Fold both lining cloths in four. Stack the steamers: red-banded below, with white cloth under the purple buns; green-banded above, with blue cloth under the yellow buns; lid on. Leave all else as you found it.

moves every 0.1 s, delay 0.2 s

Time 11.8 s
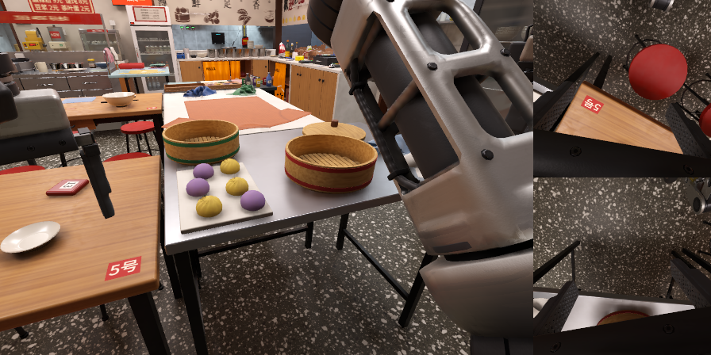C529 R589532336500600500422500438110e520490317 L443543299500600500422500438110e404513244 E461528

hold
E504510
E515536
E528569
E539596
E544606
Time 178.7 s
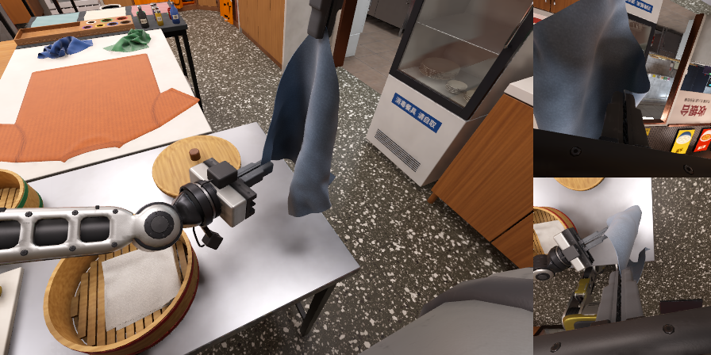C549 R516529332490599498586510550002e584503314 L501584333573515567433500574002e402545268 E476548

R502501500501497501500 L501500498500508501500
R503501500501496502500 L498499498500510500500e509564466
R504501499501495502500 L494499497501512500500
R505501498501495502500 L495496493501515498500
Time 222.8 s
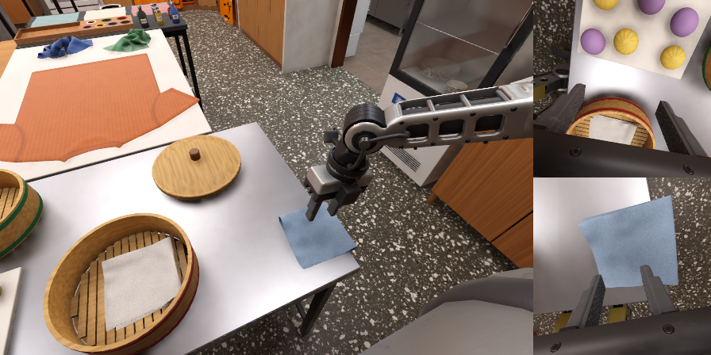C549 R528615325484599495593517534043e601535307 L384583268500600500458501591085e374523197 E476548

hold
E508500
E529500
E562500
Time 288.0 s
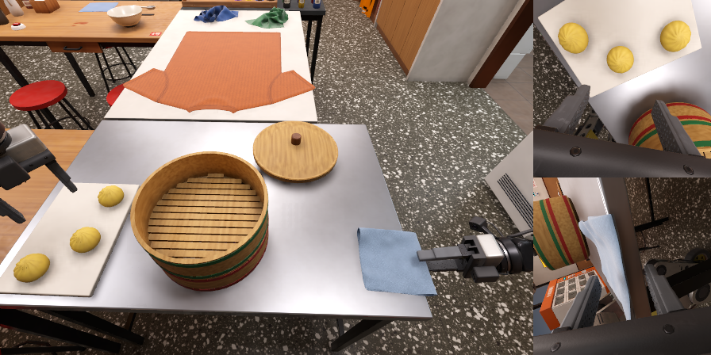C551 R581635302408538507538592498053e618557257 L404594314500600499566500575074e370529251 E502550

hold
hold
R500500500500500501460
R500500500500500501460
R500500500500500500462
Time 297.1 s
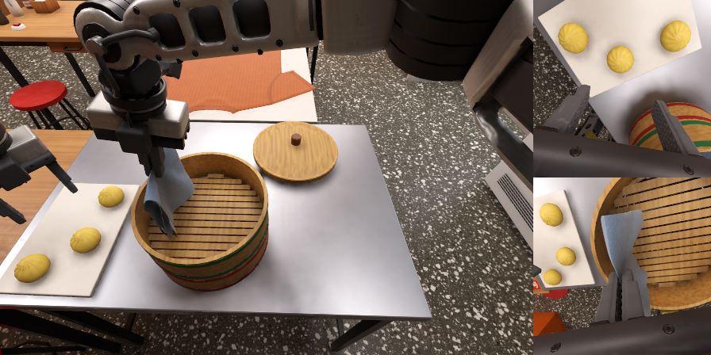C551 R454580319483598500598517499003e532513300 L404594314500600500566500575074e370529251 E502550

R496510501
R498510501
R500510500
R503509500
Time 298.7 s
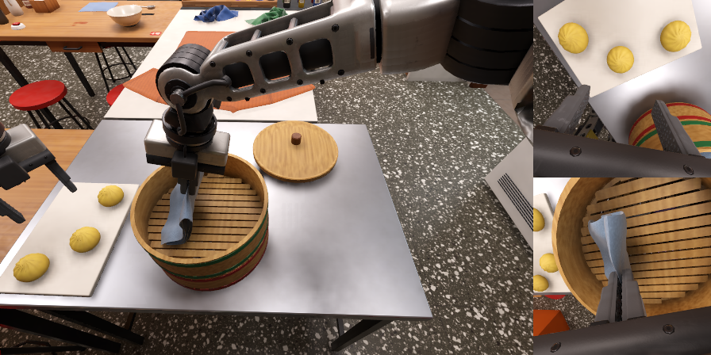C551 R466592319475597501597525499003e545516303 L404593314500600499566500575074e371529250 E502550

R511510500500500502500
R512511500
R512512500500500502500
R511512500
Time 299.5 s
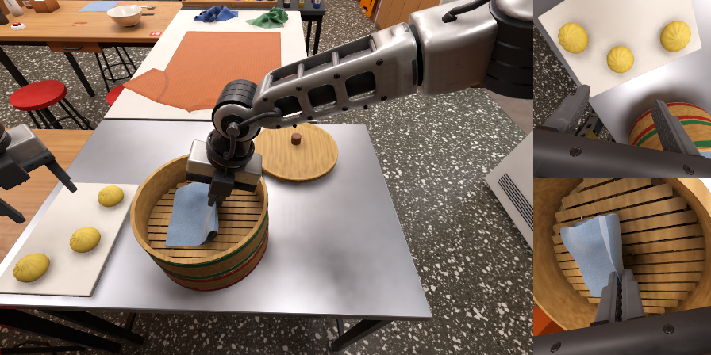C551 R475602319470595501595530499003e556520304 L404594314500600499566500575074e371529250 E502550

R508511500
R507510500
R506509500
R504507500
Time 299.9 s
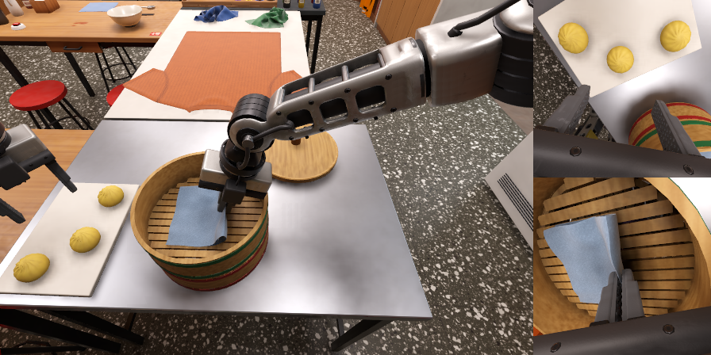C551 R479607319470595501595531499003e559523305 L404594314500600499566500575074e370529250 E502550

R503505500
R501503500
hold
R500500500
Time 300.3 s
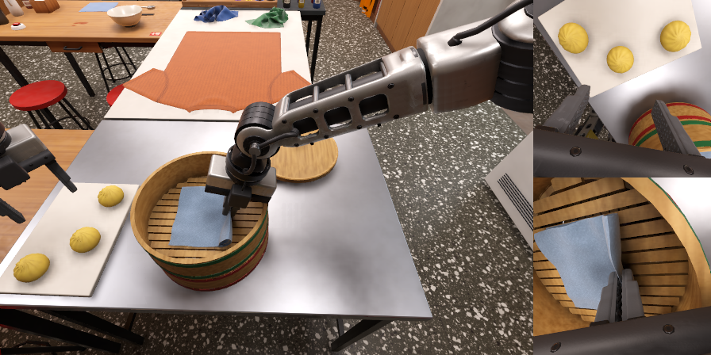C551 R481609319469595501595531499003e560524305 L404594314500600499566500575074e370529251 E502550

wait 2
R500501500
R500502500
R500502500
R500502500
hold
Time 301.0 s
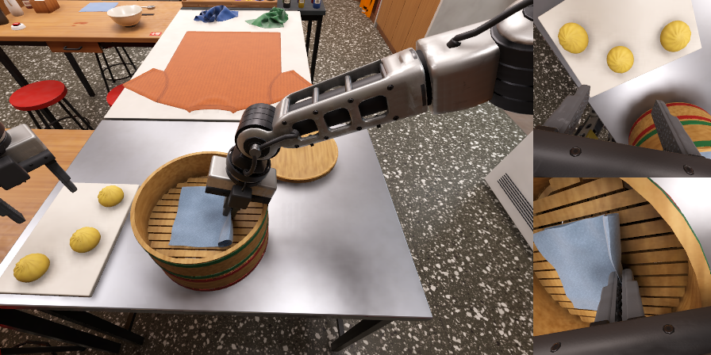C551 R481610319470595501595531499003e560525305 L404594314500600500566500575074e370529251 E502550

hold
hold
R500501500500500500527
hold
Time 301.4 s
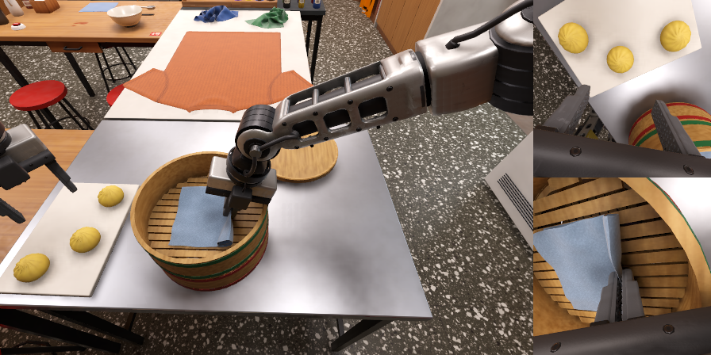C551 R481610319469595501595531499003e560525305 L404594314500600500566500575074e370529251 E502550

hold
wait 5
R500498500
R500497500
R502494500500500499500
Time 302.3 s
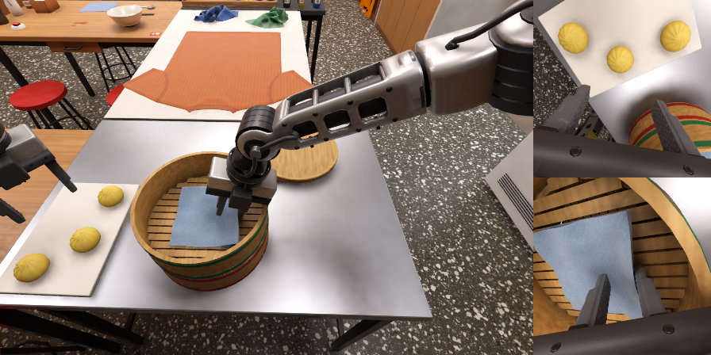C551 R481611319469595501595531499030e560525305 L404593314500600500566500575074e370529251 E502550

R503492500
R504489500500500499500
R505487500500500498500
R507486500
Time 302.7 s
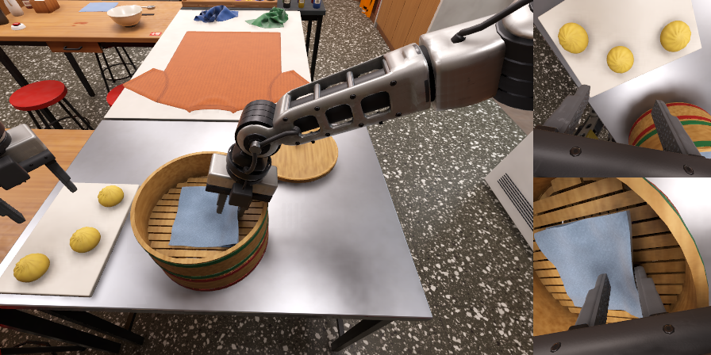C551 R481608319470595501595530499030e561523304 L404594314500600500566500575074e371529250 E502550

R507485500499500498500
R508482500499500498500
R510480499500500498500
R513478500500500497500
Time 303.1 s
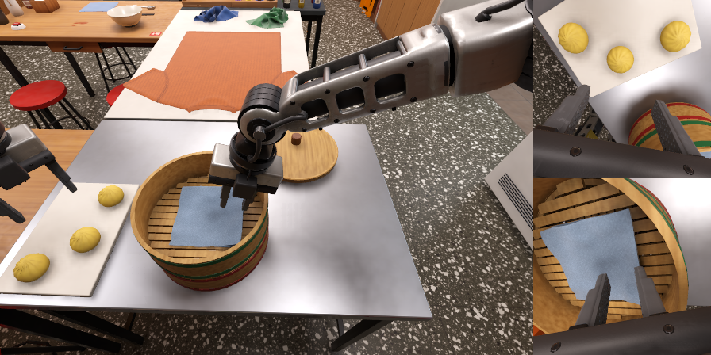C551 R484602319473596501596527499030e563519304 L404594314500600499566500575074e370529251 E502550

R514476500500500497500
R514476500500500497500
R514477499
R512480500500500498500
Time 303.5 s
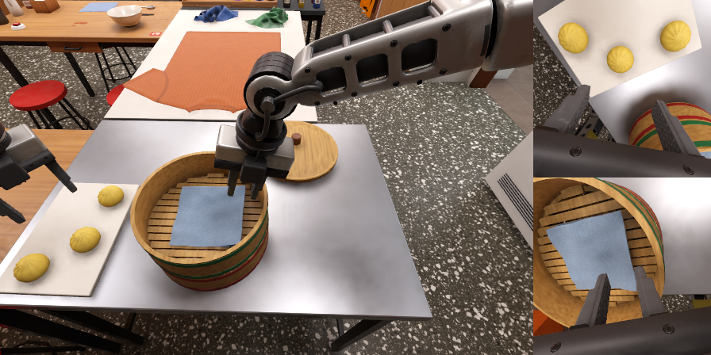C551 R489592319476597501597524499030e568513302 L404594314500600499566500575074e370529250 E502550

R509485500
R505492500
hold
hold
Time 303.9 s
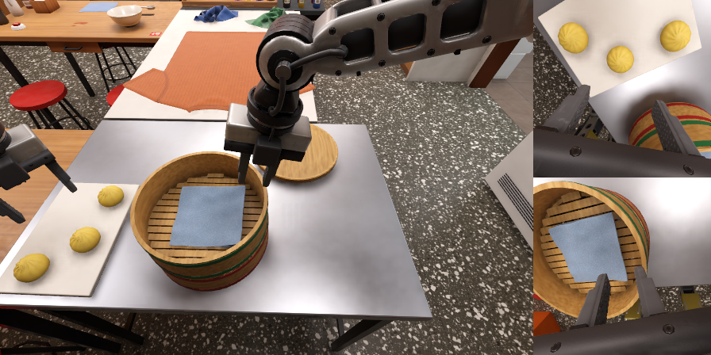C551 R494584318479598502598521499030e572508300 L404593314500600499566500575074e370529251 E502550

hold
R507499505502499499505 L499505500
R515497511504498498507 L499510500
R522496518507497497500 L498515500
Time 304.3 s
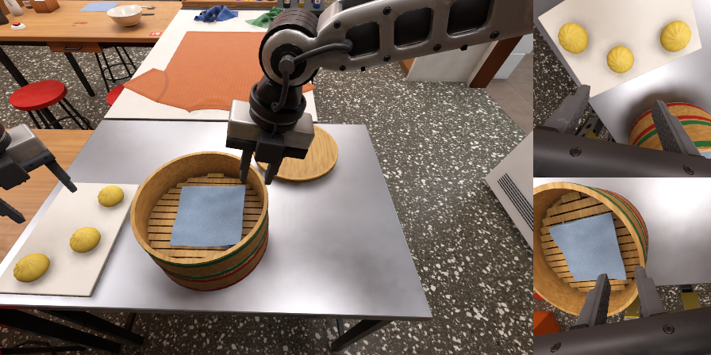C551 R495583319479598502598521499030e573507299 L404594314500600500566500575074e371529251 E502550

R526496523509497497506e514491492 L497518500
R528497527511496496500 L497520500e500501503
R528498529512496496504 L497520501e500500504
R525500530510496497500 L497518501e500501504
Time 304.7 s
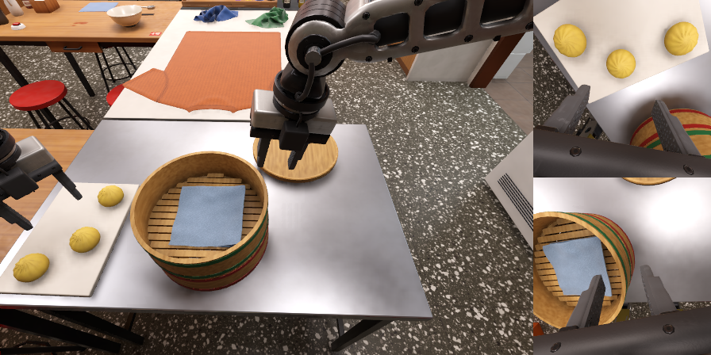C551 R505581327483598512599516505043e578505297 L403600314500600499566500575074e371530251 E502550

R521502531509497497503 L498516500e500501503
R518504532508498497500 L498515500
R516507532507498497503 L498514500
R514511534506497498500 L498513500
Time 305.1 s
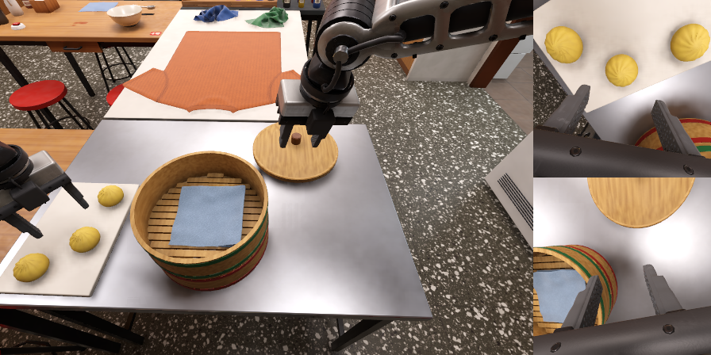C551 R516582340487596525599510513050e583504295 L402608314500600499566500575074e371531253 E502550

R512515536506497498503 L498512500
R510518537507498498500 L498512500
R508520538507498498500 L499511500
R505521537506498498500 L499508500
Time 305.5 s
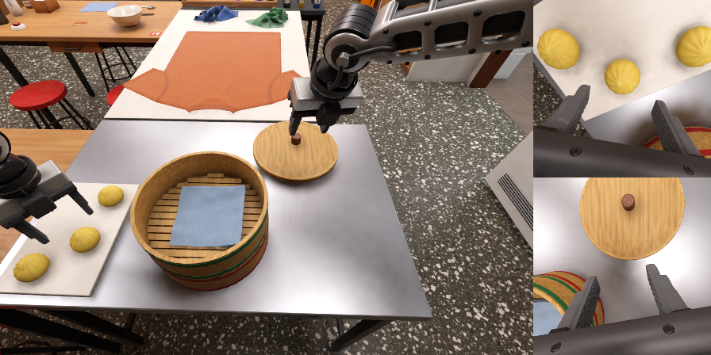C551 R522587355489594534598505517056e582509297 L401614314500600499566500575074e371531254 E502550

R502520534506498498504 L499506500
R500517528505499499500 L500505500
R499513520504499499500 L500503500
R498507511
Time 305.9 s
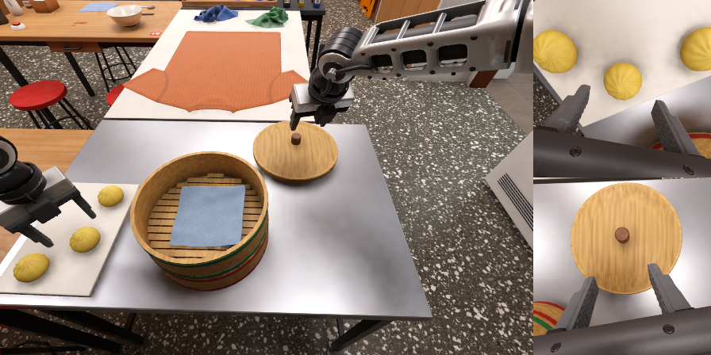C551 R524596370491591541598501520060e577518300 L400617314500600499566500575074e372532255 E502550

hold
R500500500
hold
hold
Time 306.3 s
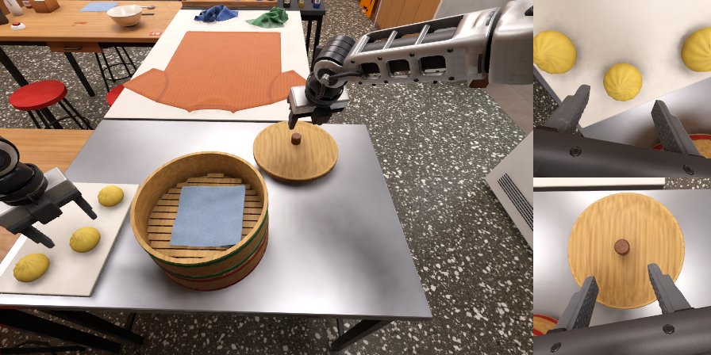C551 R523599374491590543598499521060e574521302 L400618314500600499566500575074e372532256 E502550

hold
L500504500
L500508500
L500511500
L500514500
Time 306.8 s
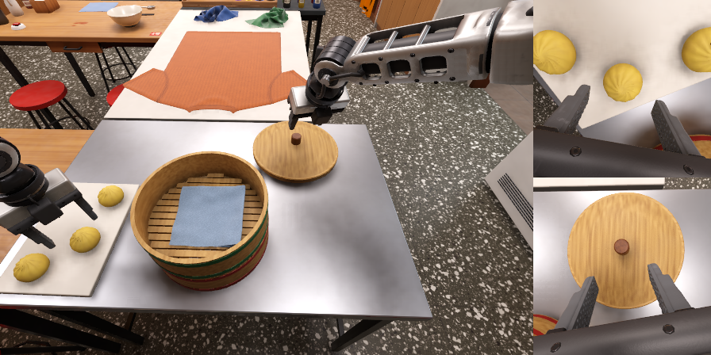C551 R524599374491590543598499521060e574521302 L400619314500600499566500575074e372532256 E502550

L499516500
L499517501
L499517501
L499515500
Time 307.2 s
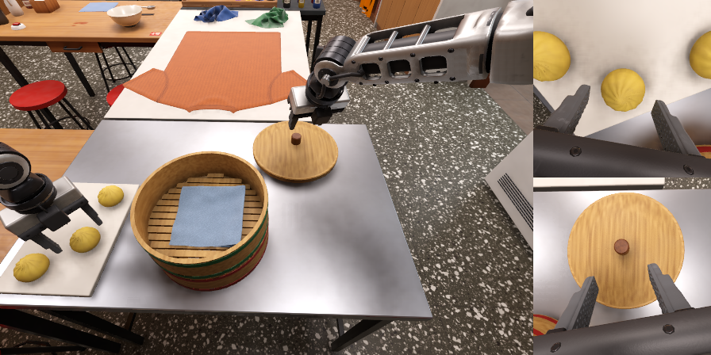C551 R524599374491590543598499521060e574521302 L400625314500600499566500575074e373534258 E502550

L500512500
L500509501
L500505500
hold
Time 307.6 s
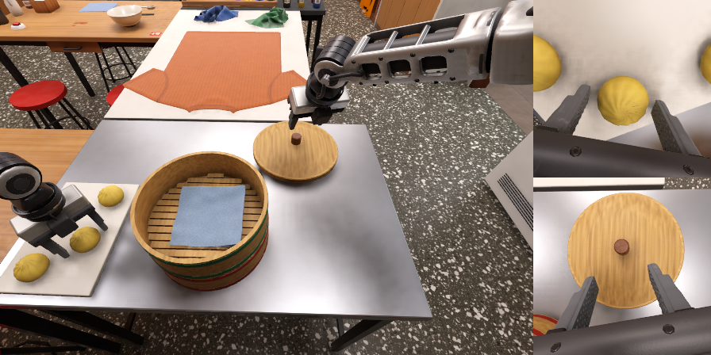C551 R524599374491590543598499521060e574521302 L400631314500600499566500575074e374536261 E502550

hold
L500500500500500500497
L500500500500500500496
hold
L500499500500500500497
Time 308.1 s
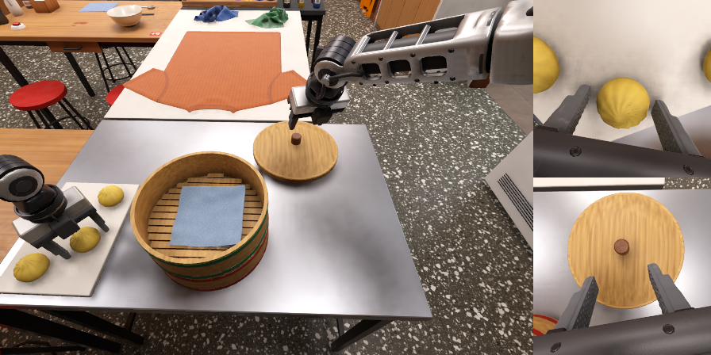C551 R524599374491590543598499521060e574521302 L400632314500600499566500575073e374536261 E502550

hold
L500500501500500500497
hold
L500500500500500500497
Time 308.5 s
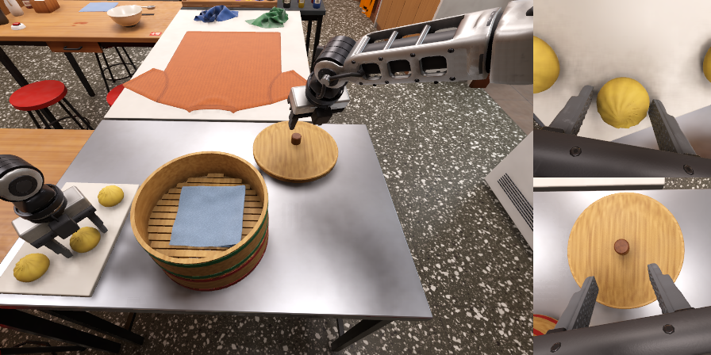C551 R524599374491590543598499521060e574521302 L400632314500600499566500575067e374536261 E502550

hold
L500500500500500500497
hold
L500500500500500500497
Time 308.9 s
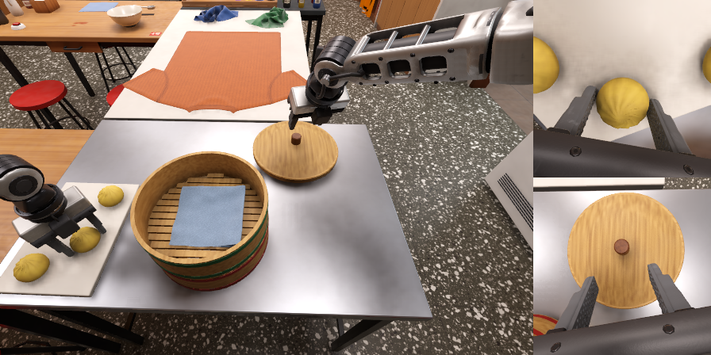C551 R524599374491590543598499521060e574521302 L400632314500600499566500575061e374536261 E502550

hold
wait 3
L500500500500500500497
L500500500500500500496
L500500500500500500509
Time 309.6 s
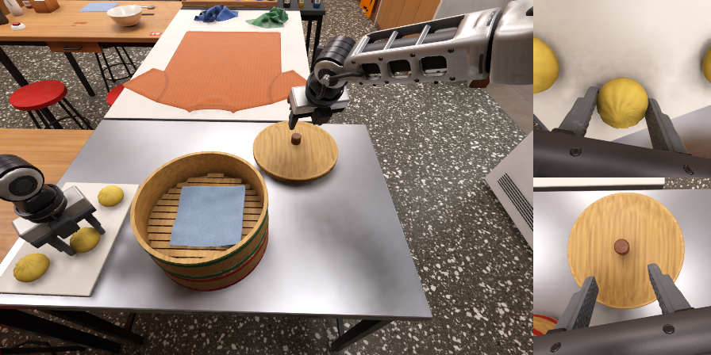C551 R524599374491590543598499521060e574521302 L400632314500600499566500575055e374536261 E502550

L500500500500500500497
L500500500500500500496
L500500500500500500509
L500500500500500500497
L500500500500500500496
L500500500500500500509
L500500500500500500497
hold
L500498500
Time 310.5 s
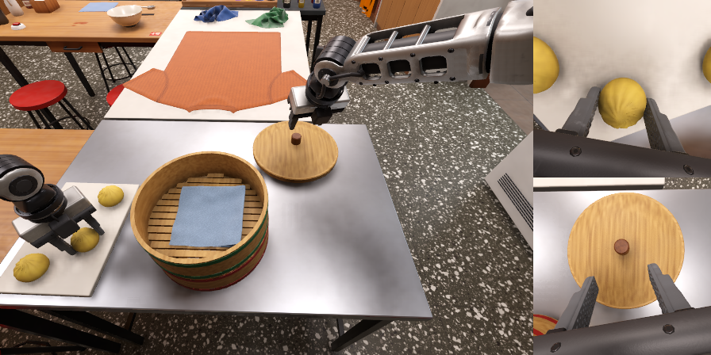C551 R524599374491590543598499521060e574521302 L400632314500600499566500575051e374536261 E502550

L500494500
L500487500
L500482500
L501477500
L501473500
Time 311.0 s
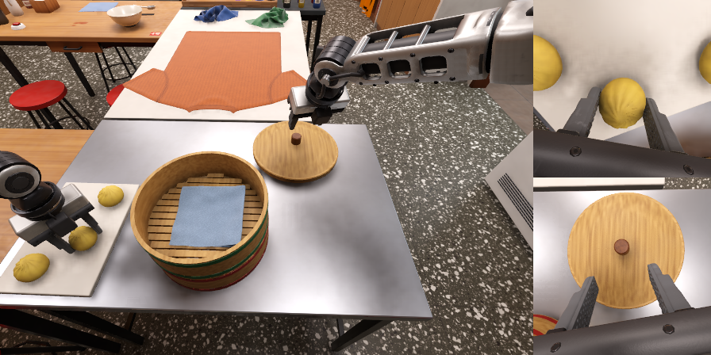C551 R524599374491590543598499521060e574521302 L400629314500600499566500575050e373535260 E502550

L503469500
L506466500500499500500
L509463501
L513461502500499500500
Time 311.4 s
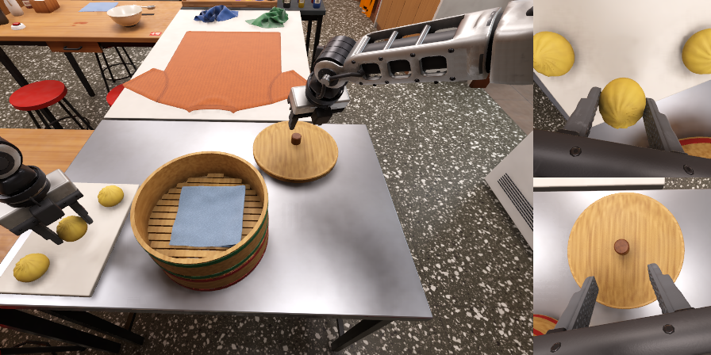C551 R524599374491590543598499521060e574521302 L400618314500600500566500575050e372533255 E502550

L517462503
L519465503499499500500
Re500501500 L523469504499498500500e503491512
Re499498500 L529471505500498500500
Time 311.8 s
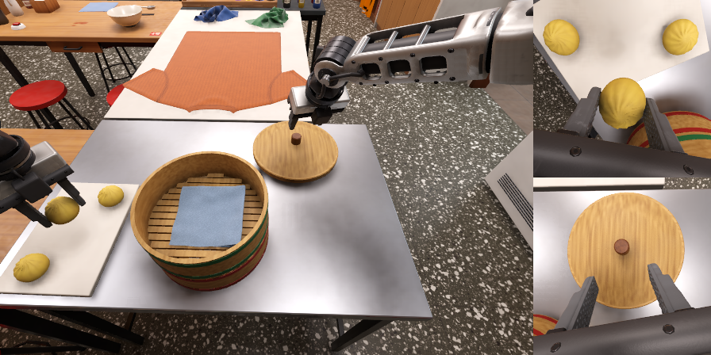C551 R524599374491590543598499521060e574521302 L406601315500600500565500576050e371530254 E502550

L535474505500497500500
L539479506
L540486507500497500500
L541493507500497500500
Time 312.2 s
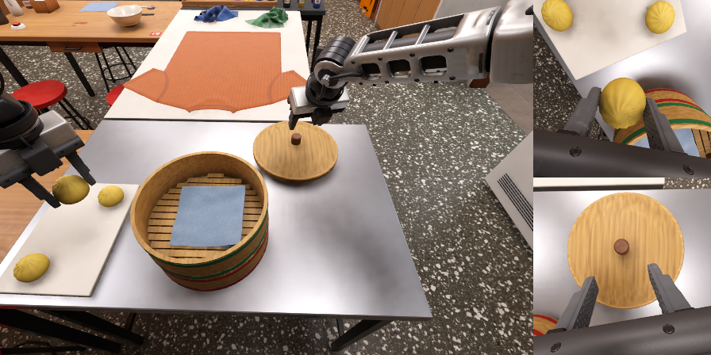C551 R524599374491590543598499521060e574521302 L418588317500600500563500578050e373527261 E502550

L542498507500497499500
L543500508500497499500e521493533
L543500508500497500500
L543500508500497500500
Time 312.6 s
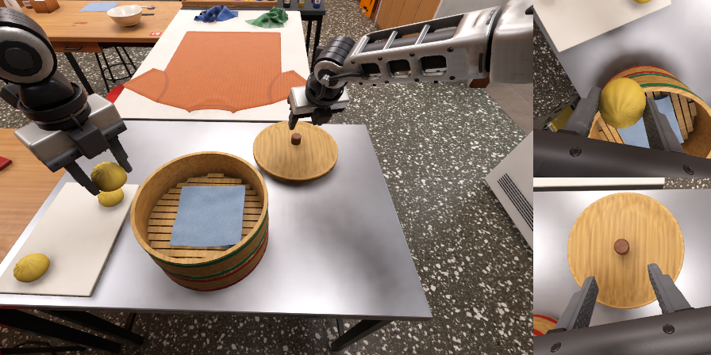C551 R524599374491590543598499521060e574521302 L436584320500600500559500580050e380525274 E502550

L542501507
L540502508500498499500
L539507508500497499500
L539514508e531502524
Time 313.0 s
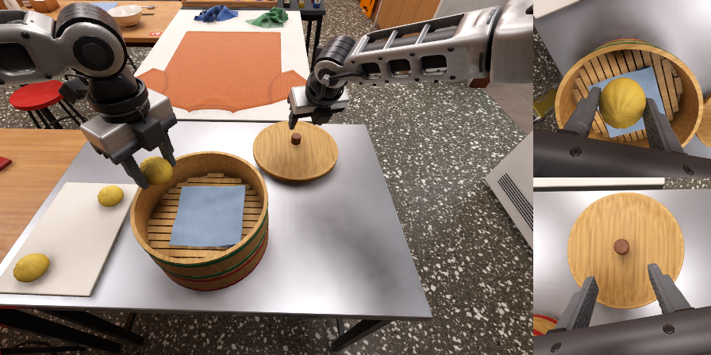C551 R524599374491590543598499521060e574521302 L455585323500600499556501583050e392523288 E502550

L535519507500498500500
L528522505
L518524503501499500500
L510525502
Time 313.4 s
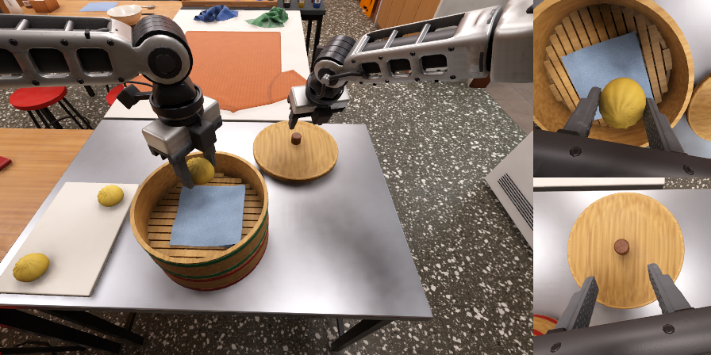C551 R524598374491590543598499521060e574521302 L471590326500600499553501585050e405524299 E502550

L505524501
L503523500
L502521500
L500518500
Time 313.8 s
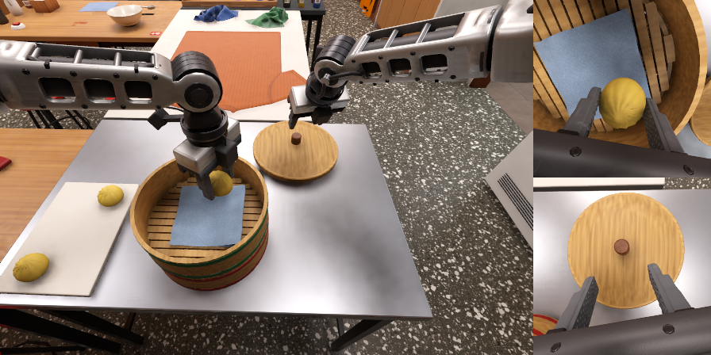C551 R524598374491590543598499521060e574521302 L477600327500600500552500585050e411530302 E502550

L500515500
L500512500
L500509500
L500506500
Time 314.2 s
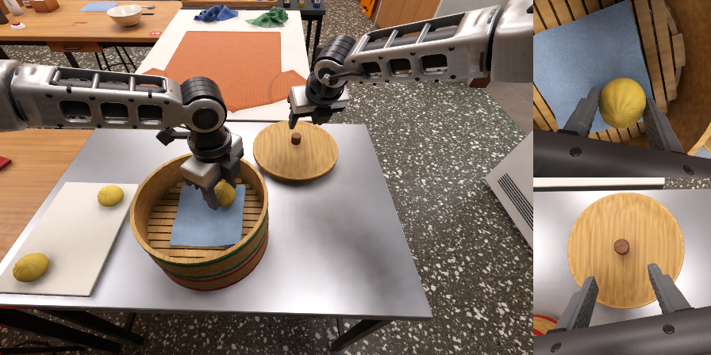C551 R524598374491590543598499521060e574521302 L477609327500600500552500585050e412534303 E502550

L500503500
hold
L500500500
hold
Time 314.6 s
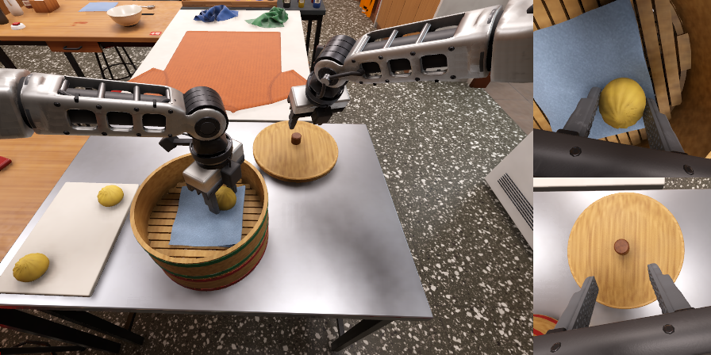C551 R524598374491590543598499521060e574521302 L477612327500600500552500585050e412536303 E502550

hold
L500500500500500500520
hold
hold
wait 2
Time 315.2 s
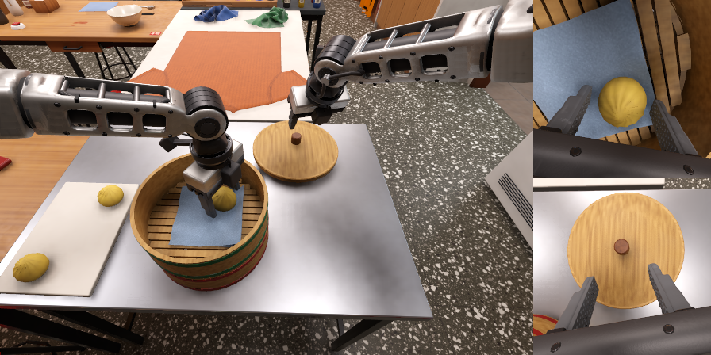C551 R524598374491590543598499521060e574521302 L477612327500600500552500585070e412536303 E502550

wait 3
L500496500
L500490500
L500485500e498488500
L500482500
L500480500
L500478500
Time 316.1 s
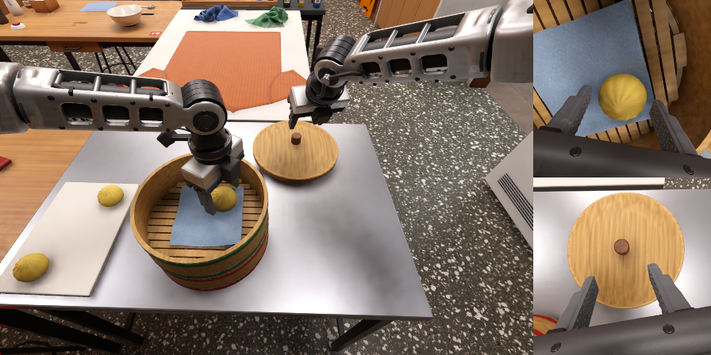C551 R524598374491590543598499521060e574521302 L477608327500600500552500585070e412533303 E502550

L499479500
L498480499499501500504
L492481497499503500500
L485481495500504500500
